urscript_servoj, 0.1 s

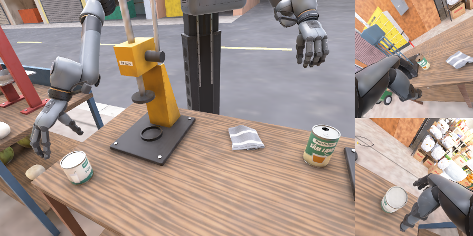R joints 10 81 -45 69 49 -29 72, 471 -726 130, 2 0 -100, 62 -78 1, 96, tips 17 -13 122, 29 106 123, 6 107 125, -18 107 121. L joints 6 39 -32 128 15 -67 32, 509 129 233, 12 -5 -99, -93 33 -13, 40, tips 17 -18 124, 26 -75 125, 6 -75 125, -15 -75 121. Torso joints 706. Camera 1048 -492 502, -81 20 -55, 30 95 -10
servoj([0.1659, 1.4123, -0.7855, 1.2024, 0.8600, -0.5078, 1.2565]) # right
rq_move(0) # right
set_thumb([0.017, -0.013, 0.122]) # right
set_index([0.029, 0.106, 0.123]) # right
set_middle([0.006, 0.107, 0.125]) # right
set_ring([-0.018, 0.107, 0.121]) # right
servoj([0.0970, 0.6759, -0.5601, 2.2350, 0.2617, -1.1712, 0.5521]) # left
rq_move(148) # left
set_thumb([0.017, -0.018, 0.124]) # left
set_index([0.026, -0.075, 0.125]) # left
set_middle([0.006, -0.075, 0.125]) # left
set_ring([-0.015, -0.075, 0.121]) # left
set_torso([0.706])

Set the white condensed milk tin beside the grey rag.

servoj([0.2251, 1.3460, -0.8103, 1.1436, 0.8379, -0.4935, 1.1875]) # right
set_index([0.030, 0.106, 0.124]) # right
servoj([0.0962, 0.6763, -0.5599, 2.2361, 0.2611, -1.1716, 0.5523]) # left
set_middle([0.006, -0.076, 0.125]) # left
set_ring([-0.016, -0.076, 0.121]) # left
